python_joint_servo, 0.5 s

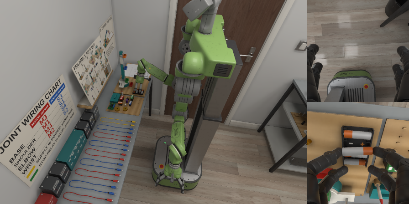R joints 12 -18 32 98 137 129 27, 436 -260 48, 17 1 -99, -10 99 -1, 47, tips 18 -31 147, 18 32 147, -18 26 146, -18 -26 146. L joints 90 -30 14 122 150 103 -127, 88 490 22, 3 34 -94, 100 -9 0, 126, tips 18 74 147, 18 -74 147, -18 -74 147, -18 74 147. Torso joints 715. Base. Camera 157 902 1082, 8 -70 -71, -99 -16 4
right.servo_j([0.207, -0.315, 0.555, 1.715, 2.384, 2.246, 0.469])
right.gripper.move(0.047)
right.move_thumb(0.018, -0.031, 0.147)
right.move_index(0.018, 0.032, 0.147)
right.move_middle(-0.018, 0.026, 0.146)
right.move_ring(-0.018, -0.026, 0.146)
left.servo_j([1.568, -0.529, 0.243, 2.121, 2.611, 1.789, -2.214])
left.gripper.move(0.126)
left.move_thumb(0.018, 0.074, 0.147)
left.move_index(0.018, -0.074, 0.147)
left.move_middle(-0.018, -0.074, 0.147)
left.move_ring(-0.018, 0.074, 0.147)
torso.move(0.715)
base.move(0.000, 0.000, 0.000)

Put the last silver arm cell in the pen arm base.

right.servo_j([0.216, -0.295, 0.517, 1.715, 2.410, 2.199, 0.606])
right.gripper.move(0.032)
right.move_thumb(0.018, -0.027, 0.146)
right.move_index(0.018, 0.027, 0.146)
